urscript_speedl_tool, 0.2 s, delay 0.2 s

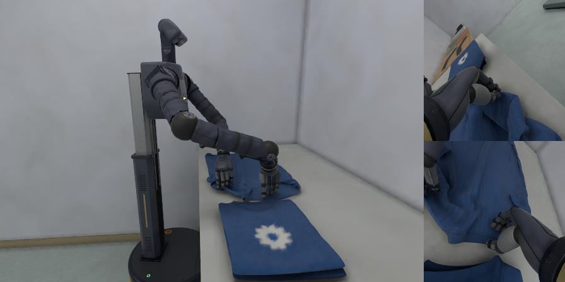R 213 428 844, -5 99 -13, 35 14 93, 30, tips 15 24 124, 21 69 125, 4 69 125, -12 70 121, -27 72 109. L 30 418 908, 0 99 -10, 7 10 99, 0, tips 15 -39 125, 22 -51 126, 3 -45 125, -12 -47 122, -28 -49 109. Base. Camera 447, 0 23 97, 100 2 0

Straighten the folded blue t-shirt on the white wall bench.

speedl(in_tool([0.000, 0.000, 0.000, 0.00, 0.00, 0.00]), a=5) # right
rq_move(173) # right
set_thumb([0.000, 0.000, 0.000]) # right
set_index([0.000, 0.000, 0.000]) # right
set_middle([0.000, 0.000, 0.000]) # right
set_ring([0.000, 0.000, 0.000]) # right
set_little([0.000, 0.000, 0.000]) # right
speedl(in_tool([0.046, -0.041, 0.005, 0.25, 0.00, 0.00]), a=5) # left
rq_move(255) # left
set_thumb([0.000, 0.000, 0.000]) # left
set_index([0.000, 0.000, 0.000]) # left
set_middle([0.000, 0.000, 0.000]) # left
set_ring([0.000, 0.000, 0.000]) # left
set_little([0.000, 0.000, 0.000]) # left
set_base([0.000, 0.000, 0.00])
